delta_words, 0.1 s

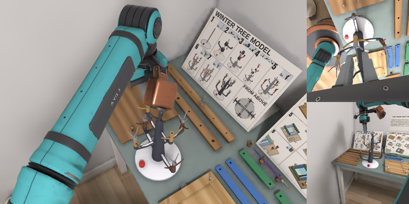R -13 620 470, 8 99 -15, 88 0 48, 18. Base. Camera 925, 0 81 58, 100 0 0

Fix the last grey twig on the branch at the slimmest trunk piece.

R right 9 up 14 away 10 tipleft 1
